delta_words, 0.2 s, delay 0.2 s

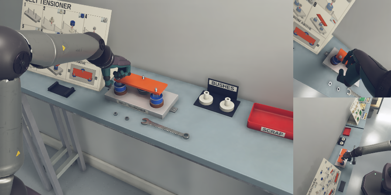R -145 663 880, -1 100 -1, 46 2 89, 9, tips 17 30 106, 17 65 108, 6 43 74, -10 40 66, -21 40 59. Base. Camera 1641, -4 64 77, 100 6 0

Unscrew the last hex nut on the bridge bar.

R right 5 up 3 away 25 cw 45 tipright 1 close 1t500499500i500499500m500500500r500500500l500500499 B500500500
